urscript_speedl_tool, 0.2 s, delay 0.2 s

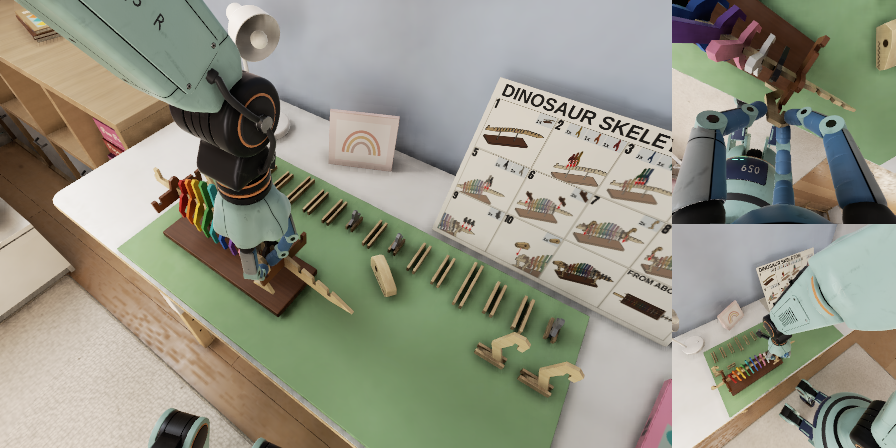R -101 449 296, -1 100 -1, 81 0 -58, 18, tips 0 -31 147, 9 4 145, -10 5 145. Base. Camera 600, 0 78 63, 100 0 0

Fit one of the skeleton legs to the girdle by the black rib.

speedl(in_tool([0.003, 0.007, 0.015, 0.15, -0.02, 0.13]), a=5)
rq_move(250)
set_thumb([0.000, 0.000, 0.000])
set_index([0.000, 0.000, 0.000])
set_middle([0.000, 0.000, 0.000])
set_base([0.000, 0.000, 0.00])
